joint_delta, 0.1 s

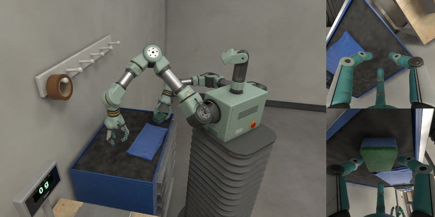R joints 82 5 -92 67 -93 74 48, 531 127 46, -14 50 -86, -95 17 26, 88, tips 0 -53 147, 45 26 147, -45 26 147. L joints 134 12 105 112 35 66 -4, 262 561 193, 0 0 -100, -50 87 0, 45, tips 0 30 147, 26 -16 147, -26 -15 146. Torso joints 468. Camera -624 885 918, 71 -49 -51, -56 -83 1

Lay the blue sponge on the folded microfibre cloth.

R490496497495497491500504t500498500i502501500m498501500 L500500500500500500500499t500500500i500500500m499500500
